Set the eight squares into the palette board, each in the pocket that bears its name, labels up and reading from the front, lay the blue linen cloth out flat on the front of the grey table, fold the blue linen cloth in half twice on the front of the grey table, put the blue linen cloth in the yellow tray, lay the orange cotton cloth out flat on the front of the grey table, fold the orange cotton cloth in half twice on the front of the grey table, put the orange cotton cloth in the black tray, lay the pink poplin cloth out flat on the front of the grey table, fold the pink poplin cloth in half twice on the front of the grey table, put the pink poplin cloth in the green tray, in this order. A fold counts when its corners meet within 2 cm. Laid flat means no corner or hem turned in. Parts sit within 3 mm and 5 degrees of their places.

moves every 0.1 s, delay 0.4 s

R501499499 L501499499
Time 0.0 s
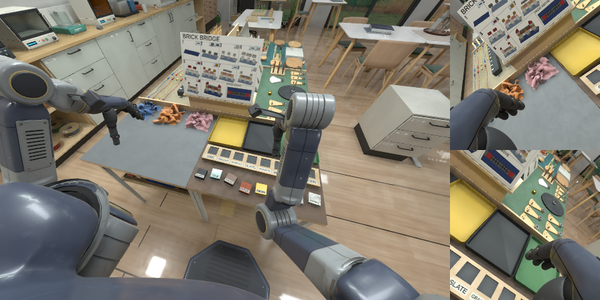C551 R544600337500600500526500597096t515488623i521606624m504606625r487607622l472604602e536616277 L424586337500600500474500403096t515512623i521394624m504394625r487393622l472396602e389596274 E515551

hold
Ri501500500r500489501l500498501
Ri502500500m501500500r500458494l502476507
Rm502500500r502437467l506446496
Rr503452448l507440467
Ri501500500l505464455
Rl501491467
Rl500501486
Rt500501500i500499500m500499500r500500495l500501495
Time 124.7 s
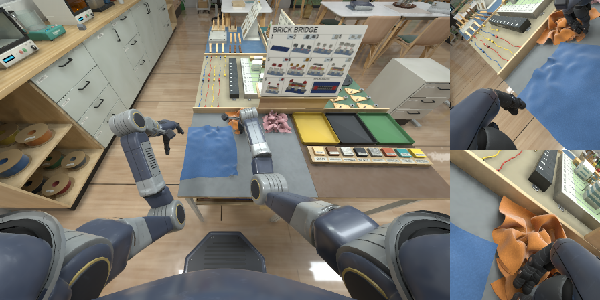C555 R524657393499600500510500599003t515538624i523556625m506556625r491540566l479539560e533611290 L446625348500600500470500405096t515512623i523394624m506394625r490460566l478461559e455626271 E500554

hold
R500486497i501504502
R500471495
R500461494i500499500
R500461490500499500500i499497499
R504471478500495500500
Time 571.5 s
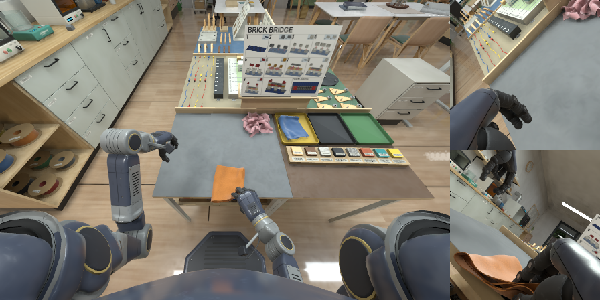C555 R509655301468573560465432564001t514535626i524553626m503550627r490540562l479540555e534605186 L443626335500600500480500402050t515486625i524421625m506420625r490460566l479461560e430631258 E500554

Rr500501498
Rl500501499
Rr500501499l500501499
hold
Rr500501499
Rt501526490i497488495m496488493
Rt501528490i496487495m496487493
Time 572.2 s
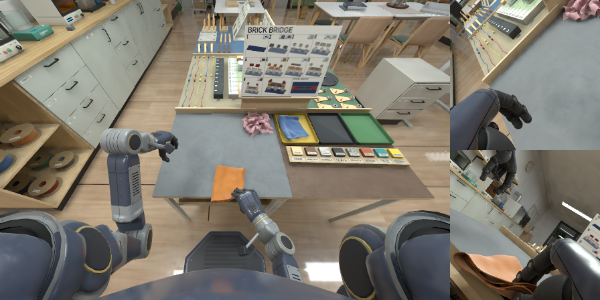C555 R509655301468573560465432564001t516535626i524552626m509550627r490542556l478542551e534605186 L443626335500600500480500402050t515486625i524421625m506420625r490460566l479461560e430631258 E500554

R501498500t501528489
R501494500i496487495
R500488499499500499500
R499482499498500499500e515496493
R499476501498500499500
R499473505497499499500
R498471510496498498500e517508505
R497471513497498498500
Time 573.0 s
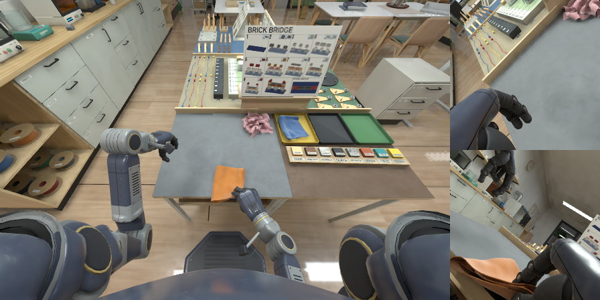C555 R509652301468574559464433565001t516535626i524552626m509550627r490543556l478542551e536605185 L443626335500600500480500402050t515486625i524421625m506420625r490460566l479461560e430631258 E500554

R497472513497499498500
R497474513496498498500
R498474514496498498500
R500475516496498498500e487523527
R502476517497499498500
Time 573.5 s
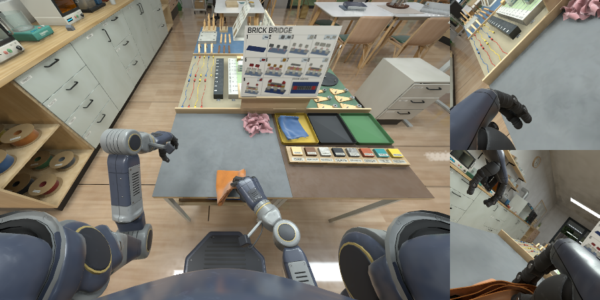C555 R507637306469578554460438568001t516535626i524552626m509550627r490543556l478542551e543607185 L442626335500600500480500402050t515486625i524421625m506420625r490460566l479461560e430631258 E500554

R504477518497499498500
R505477518497498499500
R506478519497498499500
R505479520498498499500
R505479520498499498500
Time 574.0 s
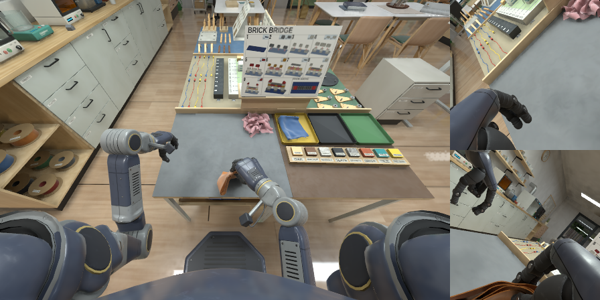C555 R507624315471583547456445571001t516535626i524552626m509550627r490543556l478542551e532617198 L443626335500600500480500402050t515486625i524421625m506420625r490460566l479461560e430631258 E500554

R506479519497499498500
R507480520497498499500
R509481522498498499500
R511484523499499499500
R512487523499499499500
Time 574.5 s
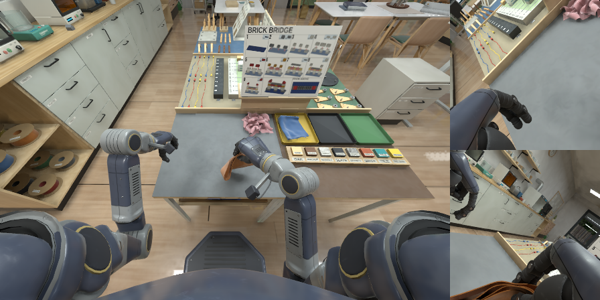C555 R510612326473587542452450572001t516535626i524552626m509550627r490543556l478542551e543632227 L443626335500600500480500402050t515486625i524421625m506420625r490460566l479461560e430631258 E500554

R514490523499499499500
R516492522499500499500
R516493520499500499500
R514494516
R510496512
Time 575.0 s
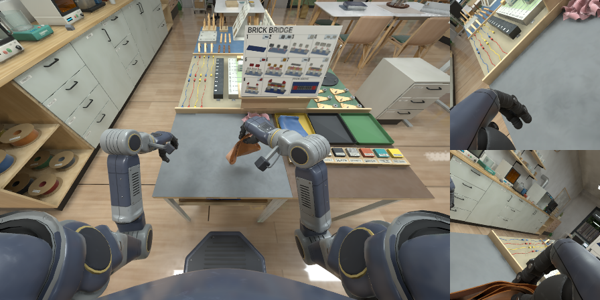C555 R516604338474589538449454573001t516535626i524552626m509550627r490543556l478542551e564631256 L442626335500600500480500402050t515486625i524421625m506420625r490460566l479461560e430631257 E500554

R507497508500500500500
R504498504
hold
R500500499500500500500
hold
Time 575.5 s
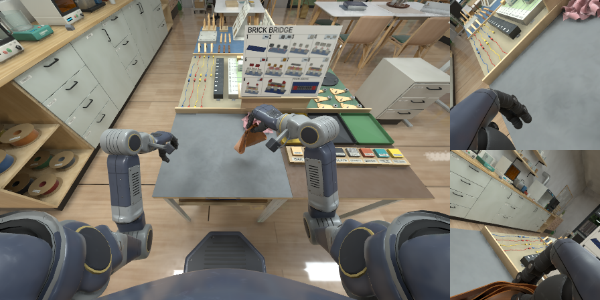C555 R523602347475590536448456573001t516535626i524552626m509550627r490543556l478542551e571627266 L442626335500600500480500402050t515486625i524421625m506420625r490460566l479461560e430631257 E500554

hold
hold
R499499498
hold
hold
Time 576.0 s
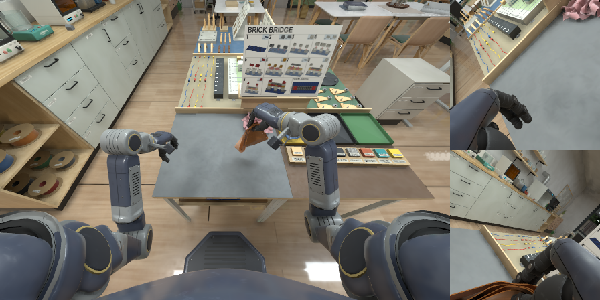C555 R523602348475590536448456573001t516535626i524552626m509550627r490543556l478542551e572626267 L443626335500600500480500402050t515486625i524421625m506420625r490460566l479461560e430631257 E500554

R500500499
hold
hold
B500498500
B500492500
B500481500
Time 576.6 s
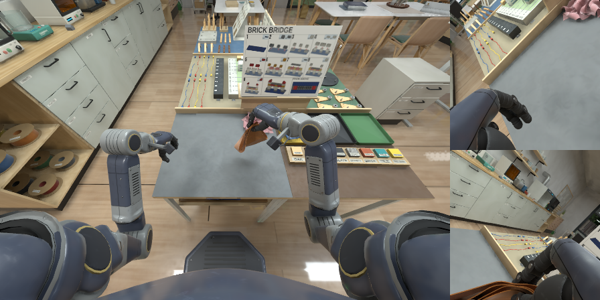C555 R523602348475590536448456573001t516535626i524552626m509550627r490543556l478542551e571626267 L443626335500600500480500402050t515486625i524421625m506420625r490460566l479461560e430631257 E500554

B500470500
B500460500
B500451500
B500444501
B500439501
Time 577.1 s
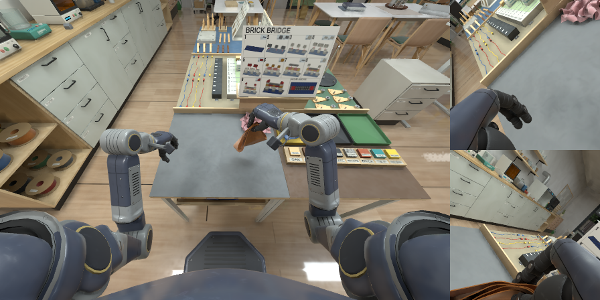C555 R530601347475590536448457573001t516535626i524552626m509550627r490543556l478542551e578626266 L449626334500600500480500402050t515486625i524421625m506420625r490460566l479461560e436631257 E500554

B500436500
B500434500
B500435500
B500437500
B500441500
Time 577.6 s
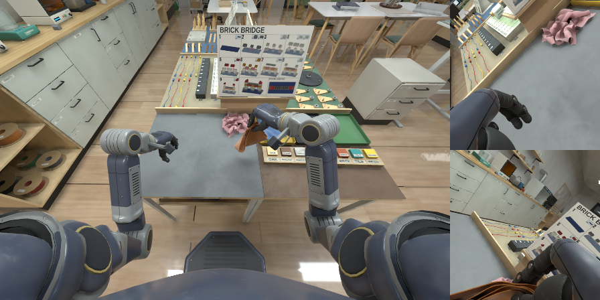C555 R529602346475590536448456573001t516535626i524552626m509550627r490543556l478542551e574627265 L448627332500600500480500402050t515486625i524421625m506420625r490460566l479461560e432631255 E500554

B500447501
B500455501
B500464500
B500475500
B500486500
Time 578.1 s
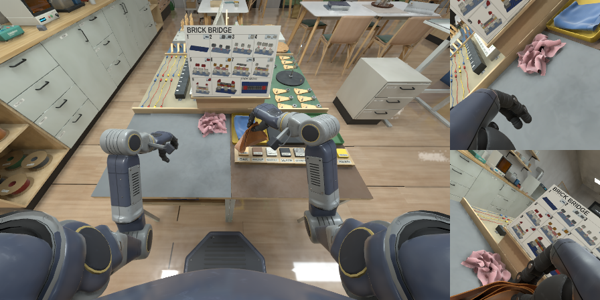C554 R527600352474590536448456573001t516535626i524552626m509550627r490543556l478542551e573625271 L447625338500600500481500402050t515486625i524421625m506420625r490460566l479461560e431630261 E500554

R496499499500500499500
hold
hold
hold
hold
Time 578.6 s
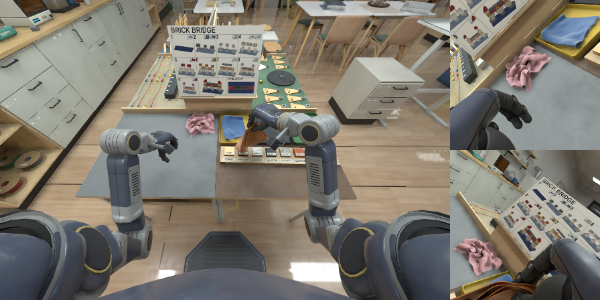C554 R525598350474590535448456573001t516535626i524552626m509550627r490543556l478542551e573622269 L445622336499600500480500402050t515486625i524421625m506420625r490460566l479461560e432627258 E500554

hold
hold
hold
hold
hold
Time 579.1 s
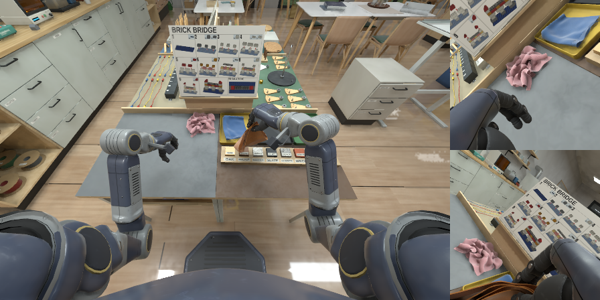C554 R529603349475590535448457573001t516535626i524552626m509550627r490543556l478542551e578627269 L448627336500600500480500402050t515486625i524421625m506420625r490460566l479461560e436632258 E500554

hold
hold
hold
hold
R503499503
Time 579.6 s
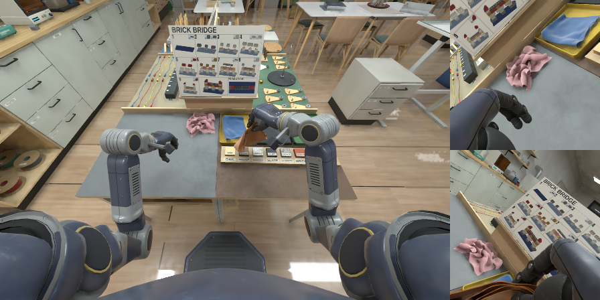C554 R529603350475590535448457573001t516535626i524552626m509550627r490543556l478542551e578627269 L448627336500600500480500402050t515486625i524421625m506420625r490460566l479461560e436632258 E500554

R507499509
R510499515
R513500520
R516501523
R518502525
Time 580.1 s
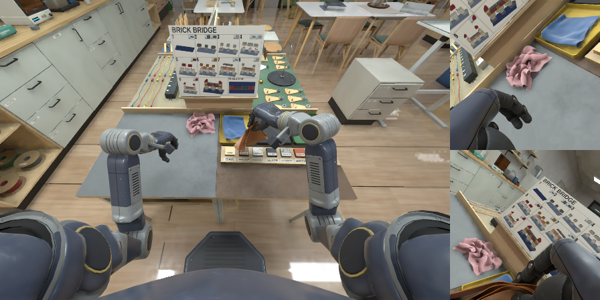C554 R529603351475590535447457573001t516535626i524552626m509550627r490543556l478542551e578627269 L448627336500600500480500402050t515486625i524421625m506420625r490460566l479461560e436632258 E500554

R518501526
R518500527
R518500527
R518501527
R517501527
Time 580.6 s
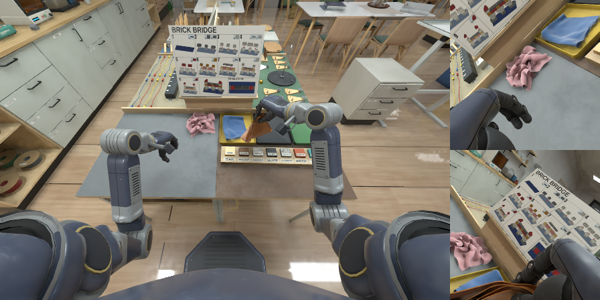C554 R537604363475590535447457573001t516535626i524552626m509550627r490543556l478542551e582624275 L448627336500600500480500402050t515486625i524421625m506420625r490460566l479461560e436632258 E500554

R517501527
R517502527
R518504528
R518506527
R517508526
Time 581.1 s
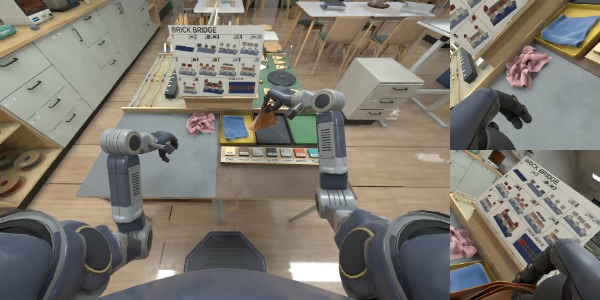C554 R547605379475590535447457573001t516535626i524552626m509550627r490543556l478542551e585617282 L448627335500600500480500402050t515486625i524421625m506420625r490460566l479461560e436632258 E500554

R516510525
R516511526
R514513526
R513514524
R512512522
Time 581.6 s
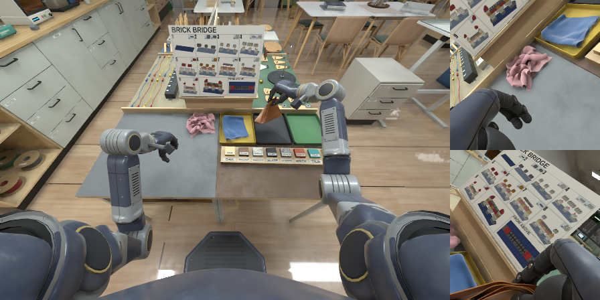C554 R557608394475590535447457573001t516535626i524552626m509550627r490543556l478542551e587610290 L448627335500600500480500402050t515486625i524421625m506420625r490460566l479461560e436632258 E500554

R512510520
R509507515
R506505509
R502502504
hold
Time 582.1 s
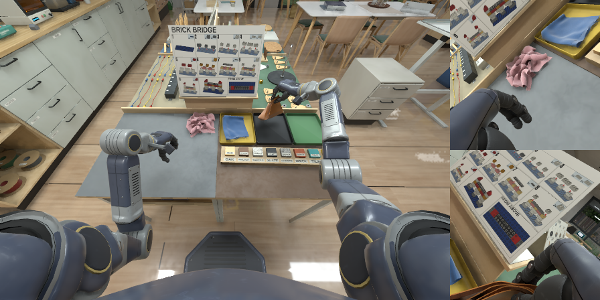C554 R564616408474590535447457573001t516535626i524552626m509550627r490543556l478542551e586602298 L448627335500600500480500402050t515486625i524421625m506420625r490460566l479461560e436632258 E500554

hold
hold
hold
hold
R496499498
